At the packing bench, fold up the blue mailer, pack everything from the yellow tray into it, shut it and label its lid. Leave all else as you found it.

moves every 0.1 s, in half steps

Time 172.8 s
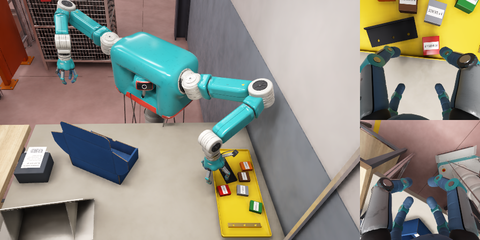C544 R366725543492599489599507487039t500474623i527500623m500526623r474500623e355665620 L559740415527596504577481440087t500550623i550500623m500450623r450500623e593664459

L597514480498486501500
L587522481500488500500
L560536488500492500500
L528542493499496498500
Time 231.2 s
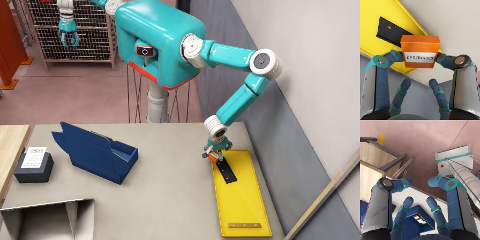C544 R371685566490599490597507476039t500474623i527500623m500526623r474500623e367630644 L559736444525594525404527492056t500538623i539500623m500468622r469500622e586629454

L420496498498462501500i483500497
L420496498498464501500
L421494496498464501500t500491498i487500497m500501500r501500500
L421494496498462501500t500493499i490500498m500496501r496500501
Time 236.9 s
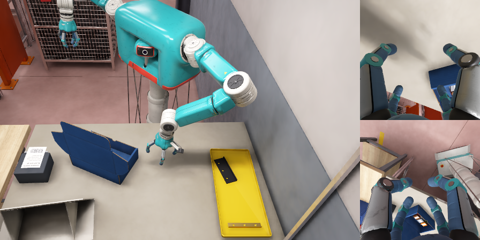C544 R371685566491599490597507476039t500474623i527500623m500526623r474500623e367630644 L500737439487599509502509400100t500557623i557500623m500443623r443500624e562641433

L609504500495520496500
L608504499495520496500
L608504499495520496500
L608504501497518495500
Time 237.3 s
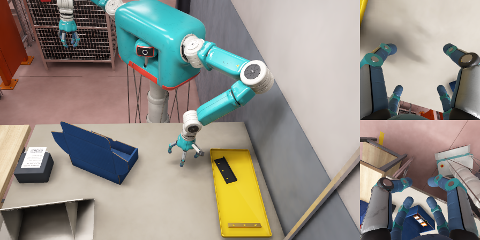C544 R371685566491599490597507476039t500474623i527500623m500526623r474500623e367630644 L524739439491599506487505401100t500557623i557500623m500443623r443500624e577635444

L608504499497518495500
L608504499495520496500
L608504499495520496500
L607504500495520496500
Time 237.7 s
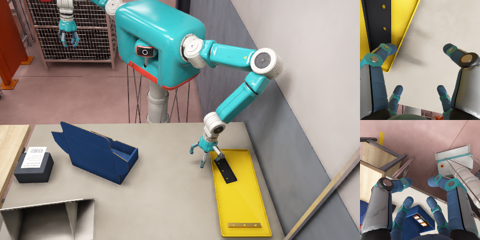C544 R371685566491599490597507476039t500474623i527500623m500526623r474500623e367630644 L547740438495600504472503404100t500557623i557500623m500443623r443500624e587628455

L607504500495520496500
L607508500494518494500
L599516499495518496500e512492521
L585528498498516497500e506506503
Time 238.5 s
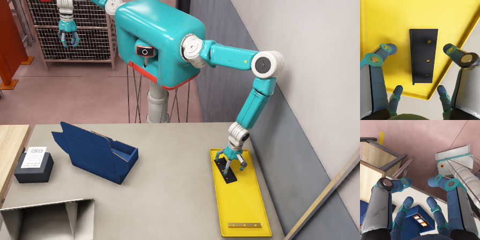C544 R371685566491599490597507476039t500474623i527500623m500526623r474500623e367630644 L575752438500600500456500410100t500557623i557500623m500443623r443500624e588629456

hold
hold
L496516493t500498500i498500500m500502500r503500500
L494534485t500495500i495500500m500506500r505500500
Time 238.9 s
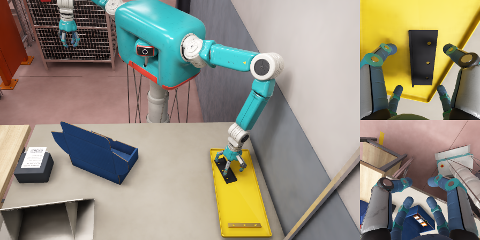C544 R371685567490599490597507476039t500474623i527500623m500526623r474500623e367630644 L574755437500600500456500410098t500556623i556500623m500444623r444500623e588630455

L496534489t500498500i498500500m500502500r502500500
L500524496t500497500i496500500m500505500r504500500
L502520499t500501500i501500500m500499500r499500500
L500520500
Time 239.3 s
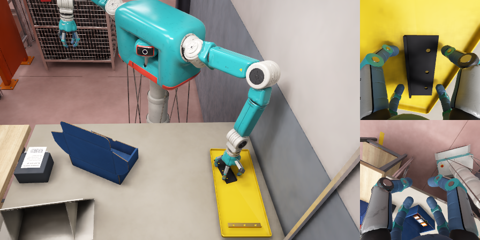C544 R371685567490599490597507476039t500474623i527500623m500526623r474500623e367630644 L574761436500600500456500410093t500554623i553500623m500447623r447500623e584636449

L500520500
L502518499
L500510500
hold
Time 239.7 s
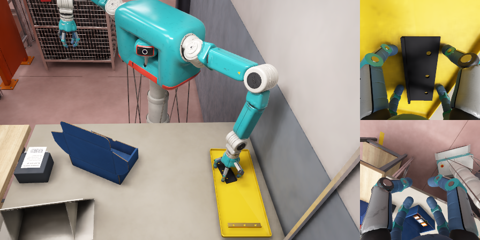C544 R371685567491599490597507476039t500474623i527500623m500526623r474500623e367630644 L574763436500600500456500410095t500554623i555500623m500446623r446500623e583639447

hold
Li499500500
Lt500495500i496500500m500505500r504500500
Lt500488500i488500500m500512500r512500500
Lm500513500r513500500
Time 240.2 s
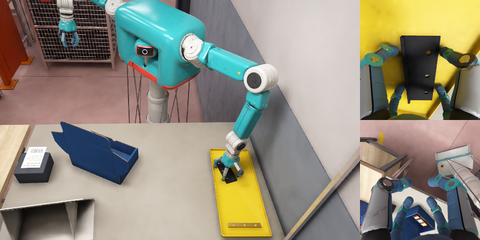C544 R371685567491599490597507476039t500474623i527500623m500526623r474500623e367630644 L574763436500600501456500410084t500548623i551500623m500451623r450500623e583639447

Li487500500
Lt500495499i495500500m500505500r506500500
Lt500507499i499500500m500501500r501500500
Lt500502500i492500500m500509500r509500500
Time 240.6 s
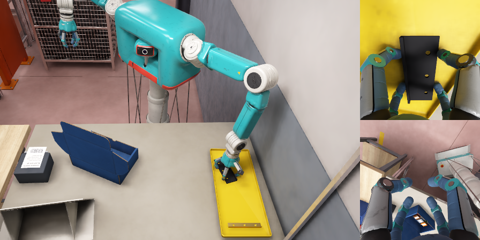C544 R371685567491599490597507476039t500474623i527500623m500526623r474500623e367630644 L574763436500600501456500410080t500548623i546500623m500454623r454500623e583639447

Lt500494500i484500498m500517498r517500498
Lt500487499i477500496m500523496r523500496
hold
Lt500486498i478500495m500524495r525500495
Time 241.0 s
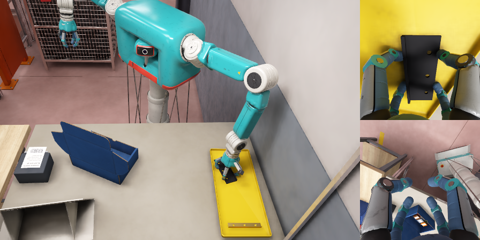C544 R371685567491599490597507476039t500474623i527500623m500526623r474500623e367630644 L574763437500600500457500410073t500544623i541500623m500458623r457500622e583639447

Li478500495
hold
L501500497
L501474497
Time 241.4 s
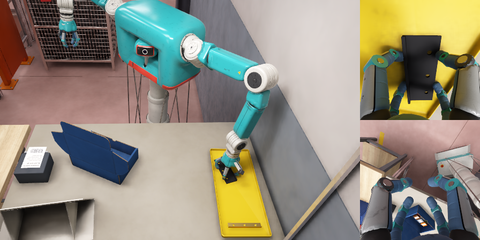C544 R371685566490599490597507476039t500474623i527500623m500526623r474500623e367630644 L574763436499600500456500410070t500542623i540500623m500459623r457500623e583638448

L501444497
L495414503
L483400507500498500500t500491499i481500496m500521496r522500495
L453418507501492502500i482500496m500520496r521500495
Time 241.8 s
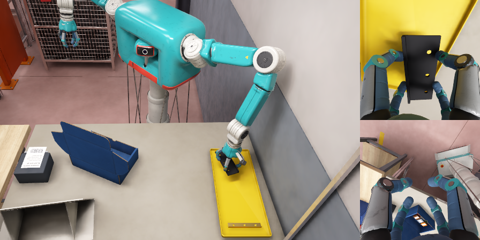C544 R371685567490599490597507476039t500474623i527500623m500526623r474500623e367630644 L571745436500600500458500409070t500542623i540500623m500458623r457500623e590627459

L420444503501486502500t500492499r521500496
L401468501500482500500i483500497m500519497r520500496
L393486503500480500500t500493499
L392494506500480500500i484500497m500518497r519500496
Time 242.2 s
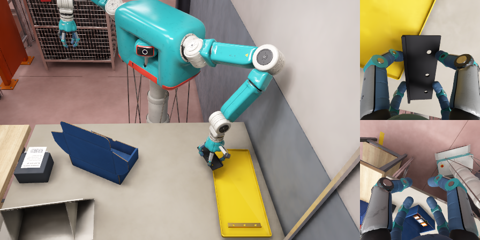C544 R371685566490599490597507476039t500474623i527500623m500526623r474500623e367630644 L549739437500600500470500405070t500542623i541500623m500458623r457500623e589626458

L392494506500480500500
L391494504500480500500
L389494505500480500500
L392492506500480500500
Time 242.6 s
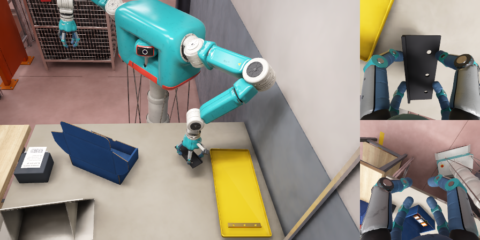C544 R371685566490599490597507476039t500474623i527500623m500526623r474500623e367630644 L525738438500600500485500401070t500542623i541500623m500458623r457500623e579634446

L392492506500482500500
L395494507500482500500
L394494505500480500500
L391492504501480502500e409528456
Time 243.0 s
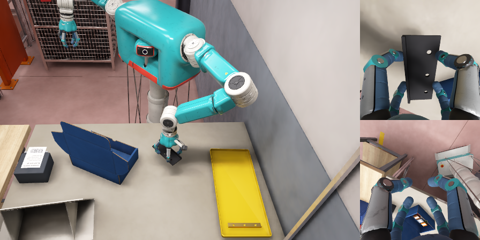C544 R371685566490599490597507476039t500474623i527500623m500526623r474500623e367630644 L501737439500600500499500400070t500542623i541500623m500458623r457500623e563642434

L394492505501480502500
L392494506498480501500
L395494507498482501500
L394492505500482500500i484499497m501518497r519499496
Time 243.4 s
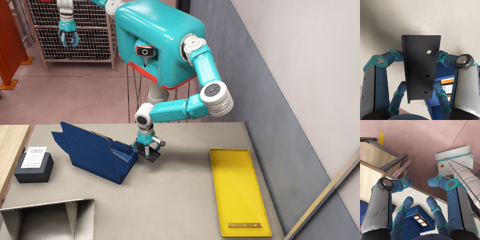C544 R371685566490599490597507476039t500474623i527500623m500526623r474500623e367630644 L478737440500600500514500401070t500542623i541500623m500458623r457500623e543648427

L394492505500480500500i484499497m501518497r519499496
L392492506498480501500i484499497m501518497r519499496
L395494507498482501500i484499497m501518497r519499496e401512505
L395496507501482502500i484499497m502518497r519499496
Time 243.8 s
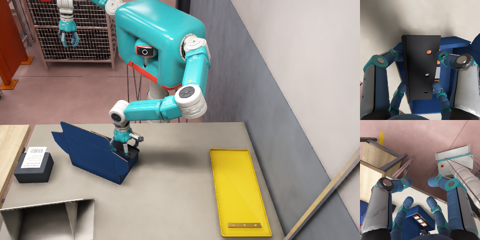C544 R371685566490599490597507476039t500474623i527500623m500526623r474500623e367630644 L454736441500600500528500404070t500542623i541500623m500458623r457500623e521652426

L401504505501484502500i484499497m502518497r519499496
L426532500500488500500i484499497m502518497r519499496
L455558494498492501500i484498497m502518497r519498496
L480566493i484498497m502518497r519498496
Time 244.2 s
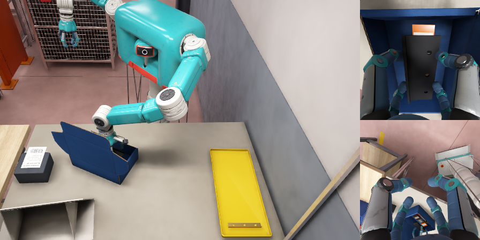C544 R371685566490599490597507476039t500474623i527500623m500526623r474500623e367630644 L439745441500600500537500407070t500542623i541500623m500458623r457500623e505659430

L492560495i484498497m502518497r519498496
L500546496i484498497m502518497r519498496
L502532499500500500500t500495499i488499498m502513498r514499497
L503516501t500498500i496500500m501505500r505500500
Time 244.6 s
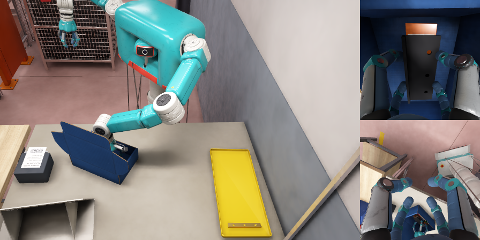C544 R371685566491599490597507476039t500474623i527500623m500526623r474500623e367630644 L439755440500600500537500407071t500542623i541500623m500458623r457500623e502666433

Lt500501500i501500500m500499500r499500500
Lt500503500i502500500m500498500r498500500
Lt500504500i503500500m500497500r496500500
Lt500505500i504500500m500496500r495500500
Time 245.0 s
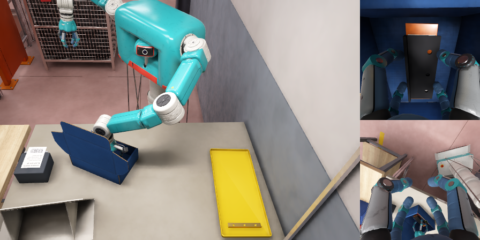C544 R371685566491599490597507476039t500474623i527500623m500526623r474500623e367630644 L439755440500600500537500407077t500545623i544500623m500455623r455500624e502667433

Lt500509500i510500500m500491500r491500500
Li509500500
hold
hold
hold
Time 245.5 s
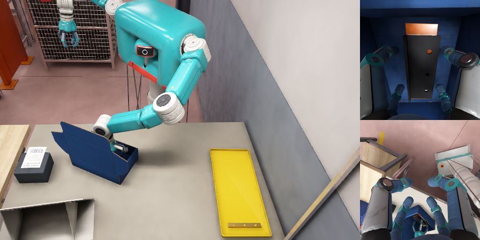C544 R371685566491599490597507476039t500474623i527500623m500526623r474500623e367630644 L439755440500600500537500407093t500553623i553500623m500447623r447500624e502667433

hold
L502466503
L504432507
L513410506
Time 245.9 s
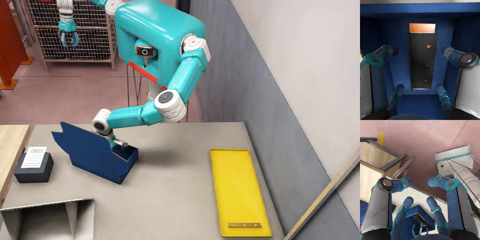C544 R371685566491599490597507476039t500474623i527500623m500526623r474500623e367630644 L439746441500600500537500407093t500553623i553500623m500447623r447500624e504663431

L529406502500498500500t500493500i496500500m500504500r503500500
L556428488500496500500t500485500i488500500m500512500r511500500
L584458476502494499500t500487500i488500500m500512500
L598482470502492499500t500493500i488500500m500512500r511500500e593470484
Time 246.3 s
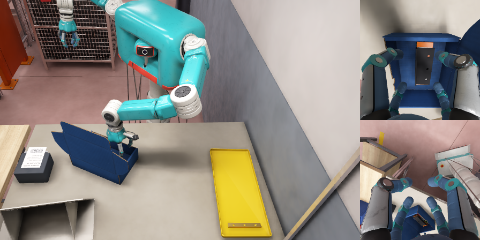C544 R371685566491599490597507476039t500474623i527500623m500526623r474500623e367630644 L453733437500600500540500408070t500540623i543500623m500457623r456500624e517652427

L603494467500492500500t500496500i489500500m500512500r512500500e597476491
L602498468500492500500t500496500i495500500m500505500r510500500e597482499
L602498468500492500500t500495500i495500500m500505500r506500500e596480506
L603498467500494500500t500495500i497500500m500503500r504500500e593478512
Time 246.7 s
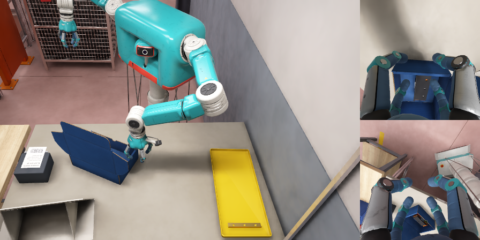C544 R371685566491599490597507476039t500474623i527500623m500526623r474500623e367630644 L476733429499600500545500411057t500536623i535500623m500465623r466500624e539647426

L603498467502494499500t500496499i493500499m500507499r506500498e585478517
L601498466502492499500t500498500i498500500m500502500r501500500
L601498466500492500500
L601494463500492500500
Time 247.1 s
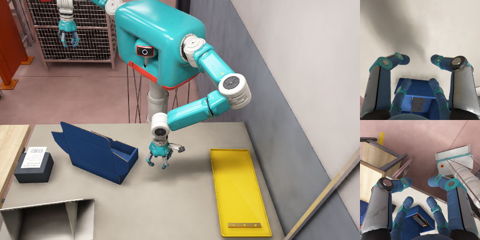C544 R371685566491599490597507476039t500474623i527500623m500526623r474500623e367630644 L498732422500600500550500414051t500533623i532500623m500468623r468500623e558642431

L599490460500492500500m500499500r499500500
L597488459500492500500
L596486457500492500500
L594482454500492500500
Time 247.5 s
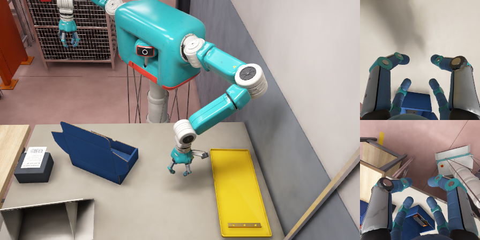C544 R371685566491599490597507476039t500474623i527500623m500526623r474500623e367630644 L520730412500600500556500417052t500533623i532500623m500467623r467500623e572637439

L594480451500492500500
L592478451500492500500
L591474449500492500500
L590472447500494500500
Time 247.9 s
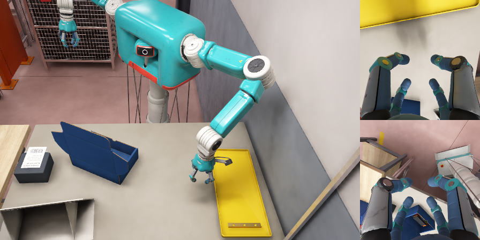C544 R371685566491599490597507476039t500474623i527500623m500526623r474500623e367630644 L540725401500600500560500420052t500533623i532500623m500467623r467500623e579632446

L588470445500494500500
L587472446500492500500
L588472445500492500500
L588472445500492500500
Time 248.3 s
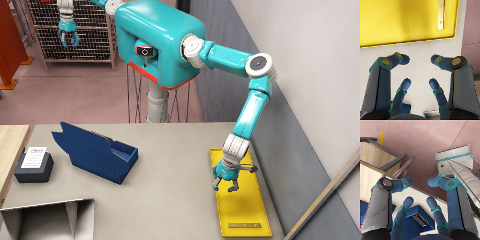C544 R371685566491599490597507476039t500474623i527500623m500526623r474500623e367630644 L559719388500600500565501424052t500533623i532500623m500467623r467500623e581631448

L588472445500492500500
L586470445498494501500
L584472446497494499500
L573476455499494498500
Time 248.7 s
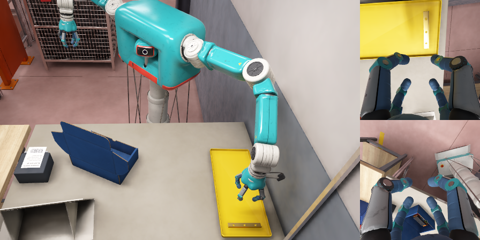C544 R371685566490599490597507476039t500474623i527500623m500526623r474500623e367630644 L578714377500600500569500427052t500533623i532500623m500467623r467500623e579634445

L556480465500496500500e473520474
L533488481
L509494492497498499500
L503498501
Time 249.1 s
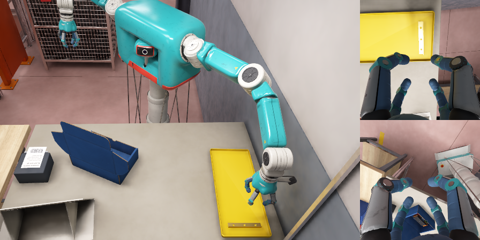C544 R371685566491599490597507476039t500474623i527500623m500526623r474500623e367630644 L584712373500600500570500429052t500533623i532500623m500467623r467500623e576637442

hold
L501496502500500500500
hold
R500502500 L500502500
R501510502e499516498 L500510500e502518499
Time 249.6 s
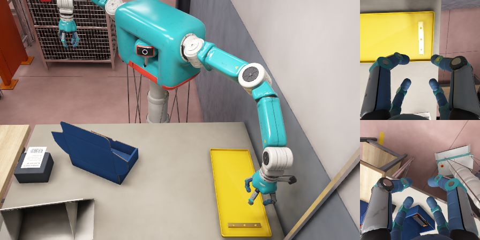C544 R371685566490599490597507476039t500474623i527500623m500526623r474500623e367630644 L584712373500600500570500429052t500533623i532500623m500467623r467500623e576637442

R501522502e498532501 L500522500e504534502
R501534502e497544499 L503534501e504544502
R500544500e497546499 L501544502e503548501
R500550500e497550499 L501550502e502550499
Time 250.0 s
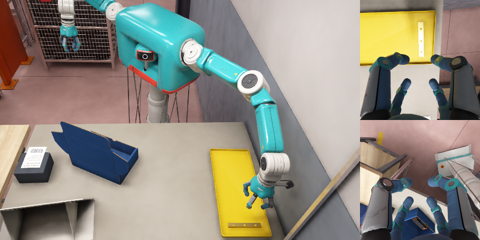C544 R371693566491599490597507476039t500474623i527500623m500526623r474500623e366639644 L584720373500600500570500429052t500533623i532500623m500467623r467500623e577646442

R500546500e497550499 L500548500e502550499
R501540502e497544499 L500540500e502546499
R501532502e500538500 L501532502e501538502
R501536502e499540498 L501536502e500540500
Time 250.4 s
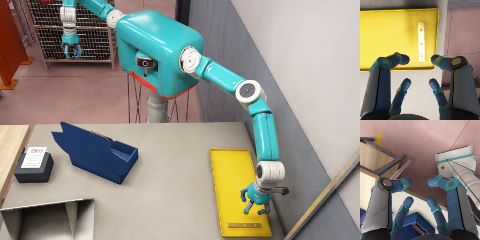C544 R371703566490599490597507476039t500474623i527500623m500526623r474500623e366649644 L584730373500600500570500429052t500533623i532500623m500467623r467500623e577656442

R501536502e499542498 L500536500e500544500
R500538500e499542498 L500538500e500544500
R500542500e499546498 L501542502e502546499
R500542500e499546498 L501542502e503548501
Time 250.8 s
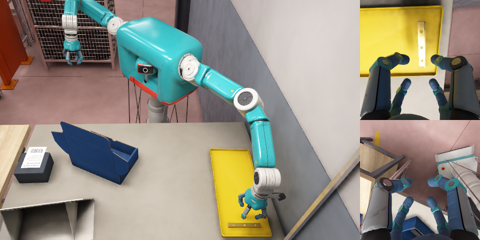C544 R371712566491599490597507476039t500474623i527500623m500526623r474500623e366658644 L584739373500600500570500429052t500533623i532500623m500467623r467500623e577666442

R501542502e497546499 L501542502e502548499
R501538502e500542500 L500538500e500542500
R501534502e500540500 L500534500e500542500
R501528502e500540500 L500528500e503540501
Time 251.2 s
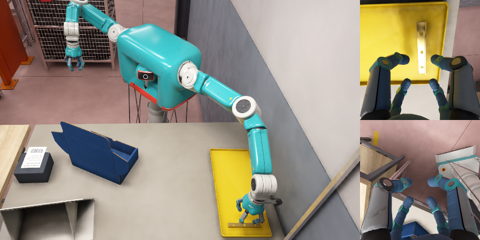C544 R371721566491599490597507476039t500474623i527500623m500526623r474500623e366668644 L584748373500600500570500429052t500533623i532500623m500467623r467500623e578675443

R501516502e500528500 L501516502e504528502
L501504502e503514501
R500500500
hold
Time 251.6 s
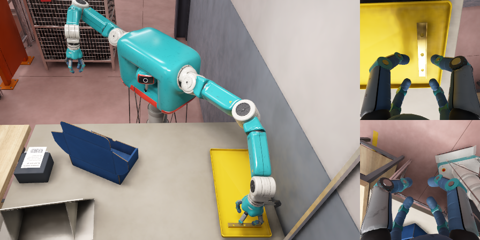C544 R371723566490599490597507476039t500474623i527500623m500526623r474500623e366672644 L584751373500600500570500429052t500533623i532500623m500467623r467500623e578679443

hold
hold
L507520496502498499500
L512540493502496499500
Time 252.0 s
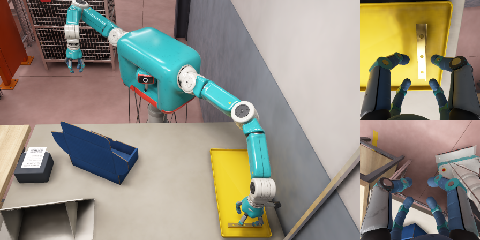C544 R371724567491599490597507476039t500474623i527500623m500526623r474500623e366672644 L585754372500600500571500429052t500533623i532500623m500467623r467500623e578680442

L509546492500496500500
L507540496
L504538500500498500500
L502534499
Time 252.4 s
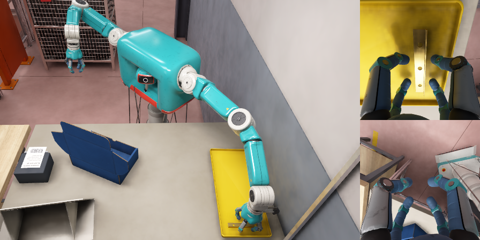C544 R371724566491599490597507476039t500474623i527500623m500526623r474500623e366672644 L586763372500600501572501431052t500533623i532500623m500467623r467500623e575687440

L500520500
hold
hold
Li501500501
Lt500496500i497500501m500504500r504500500
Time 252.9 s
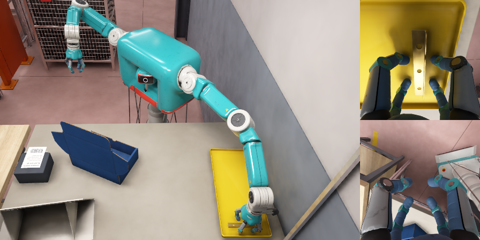C544 R371724567491599490597507476039t500474623i527500623m500526623r474500623e366672644 L586764371500600500572500431051t500532623i532500623m500467623r467500623e575689440

Lt500495500i496500500m500505500r505500500
L500506500i496500500m500505500r505500500
Lt500495500i495500500m500505500r505500500
Lt500495500m500505500r505500500
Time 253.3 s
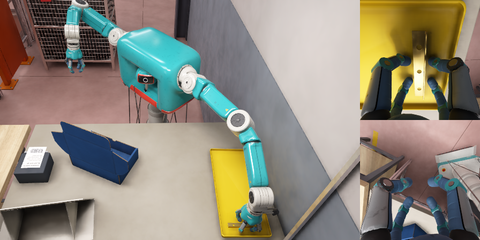C544 R371724567491599490597507476039t500474623i527500623m500526623r474500623e366672644 L586764371500600500572500431040t500527623i528500623m500473623r472500623e575689439

Li496500500m500505500r505500500
Lt500495500i496500500m500505500r505500500
Lt500495500i496500500m500505500r505500500
Li496500500m500505500r505500500
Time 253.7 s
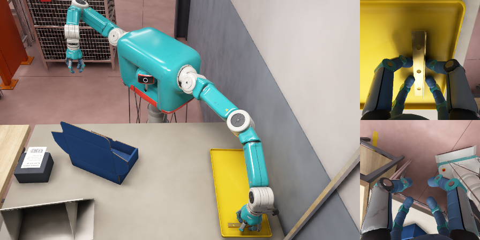C544 R371724567491599490597507476039t500474623i527500623m500526623r474500623e366672644 L586764371500600500572500431029t500521623i524500623m500478623r478500623e575689439

Lt500495500i496500500m500505500r505500500
Lt500495500i496500500m500500501r505500500
Lt500501500i496500500m500499500r500500499
Lt500498499i497500499m500505498r504500498
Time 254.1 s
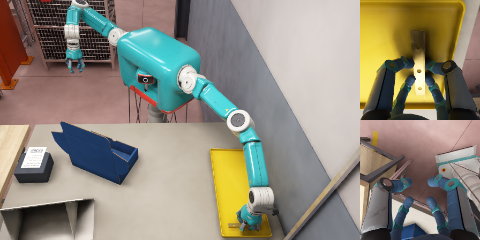C544 R371724567491599490597507476039t500474623i527500623m500526623r474500623e366672644 L586764371500600500572500431026t500519623i522500623m500479623r480500623e575689439

Lt500493497i489500496m500513495r512500495
Lt500487494i483500492m500519491r519500491
Lt500486493i481500490m500521489r520500490
Lt500488494r518500491
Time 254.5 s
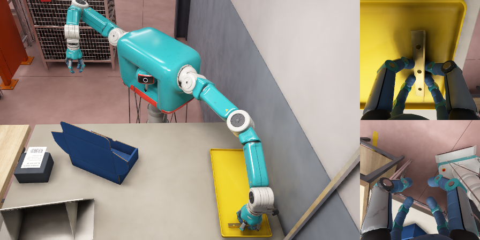C544 R371724567491599490597507476039t500474623i527500623m500526623r474500623e366672644 L586764371500600500572500431023t500517622i521500623m500480623r483500622e575689439

Li480500490r517500492
hold
hold
L498476501
L498444501
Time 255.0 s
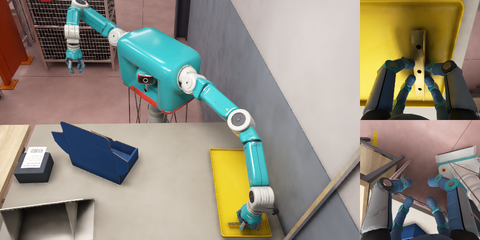C544 R371724566491599490597507476039t500474623i527500623m500526623r474500623e366672644 L586761371500600501572500431023t500516622i521500623m500480623r483500622e575688440

L498412504
L488400512i480499489m501522488r516499493
L464412526500504500500
L438438541500506500500
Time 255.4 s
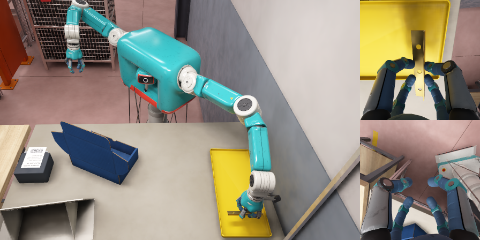C544 R371724566490599490597507476039t500474623i527500623m500526623r474500623e366672644 L580743375500600500571500430023t500516622i521500623m500480623r483500622e579675445

L422464553500508500500t500490495i480499489m501521488r516499493
L414482558500508500500i480499489m501521488r516499493
L411492557502508499500i480499489m501521488r516499493
L411492557503508501500i480499489m501522488r516498493
